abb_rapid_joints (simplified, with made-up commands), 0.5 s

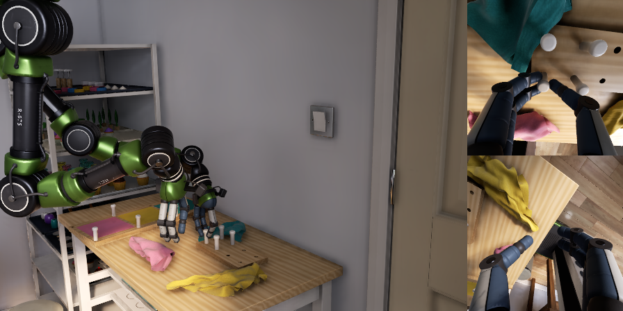R joints 46 -17 131 41 -103 113, 319 -366 964, 0 0 -100, -82 -57 0, 38, tips 0 -28 145, 12 27 146, -12 27 147. L joints -32 30 52 -142 64 -71, 552 -139 835, 0 0 -100, -1 -100 0, 9, tips 0 14 146, 12 -13 147, -12 -11 147. Torso joints 710. Base. Camera -204 -1303 1383, 59 78 -21, 80 -60 -3
T_ROB_R: MoveAbsJ [46.0,-16.5,130.9,40.6,-102.8,112.8], v10, fine, tool0;
T_ROB_R: g_MoveTo 38.1;
T_ROB_R: Set_thumb [0.0,-28.0,145.4];
T_ROB_R: Set_index [11.5,27.3,146.2];
T_ROB_R: Set_middle [-11.5,27.2,146.5];
T_ROB_L: MoveAbsJ [-31.5,29.7,52.3,-142.4,64.1,-70.5], v10, fine, tool0;
T_ROB_L: g_MoveTo 8.7;
T_ROB_L: Set_thumb [0.0,13.8,145.7];
T_ROB_L: Set_index [11.5,-12.8,146.9];
T_ROB_L: Set_middle [-11.5,-11.0,147.0];
Set_torso [709.9];
Set_base [0.0,0.0,0.0];

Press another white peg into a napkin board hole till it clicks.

T_ROB_R: Set_thumb [0.0,-27.9,145.4];
T_ROB_R: Set_index [11.5,27.2,146.2];
T_ROB_R: Set_middle [-11.5,26.5,146.6];
T_ROB_L: g_MoveTo 0.0;
T_ROB_L: Set_thumb [0.0,0.9,140.5];
T_ROB_L: Set_index [11.5,-1.9,142.7];
T_ROB_L: Set_middle [-11.5,-0.4,142.6];
Set_base [-0.1,0.0,0.0];
